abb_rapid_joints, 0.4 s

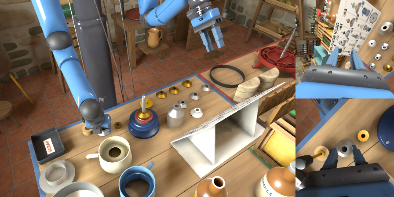R joints 1 7 67 10 -91 30, 388 -180 28, -29 18 -94, 52 85 0, 47. L joints 5 3 132 0 -95 97, 530 260 384, 64 7 -77, -75 -19 -64, 39. Torso joints 815. Base. Camera 987 -316 776, -61 38 -69, 52 85 1
T_ROB_R: MoveAbsJ [0.7,6.6,67.0,10.1,-91.0,29.6], vmax, fine, tool0;
T_ROB_R: g_MoveTo 46.5;
T_ROB_L: MoveAbsJ [5.5,3.0,131.7,-0.4,-94.6,96.6], vmax, fine, tool0;
T_ROB_L: g_MoveTo 38.6;
Set_torso [815.2];
Set_base [0.0,0.0,0.0];

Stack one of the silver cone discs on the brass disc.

T_ROB_R: MoveAbsJ [0.6,6.7,66.7,10.1,-90.8,29.6], vmax, fine, tool0;
T_ROB_R: g_MoveTo 1.0;
T_ROB_L: MoveAbsJ [5.4,3.0,131.5,-0.5,-94.5,96.6], vmax, fine, tool0;
Set_base [0.2,-0.2,0.0];
